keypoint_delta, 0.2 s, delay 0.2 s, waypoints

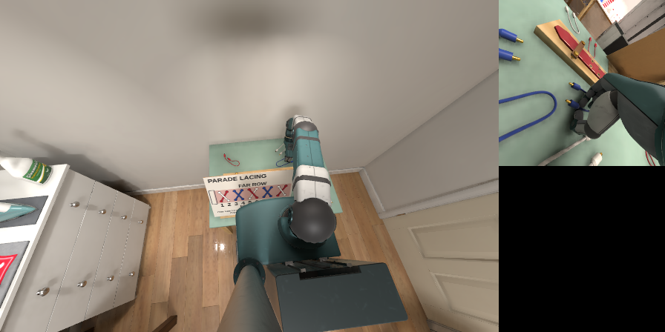R 246 968 548, -10 99 0, -3 0 -100, 4, tips 17 29 107, 19 53 108, 6 44 74. Base. Head -6 63. Camera 965, 0 89 45, 100 0 0

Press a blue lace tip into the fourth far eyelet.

R501501501499500495499500504t501503499i500496500m500500500 B500500500
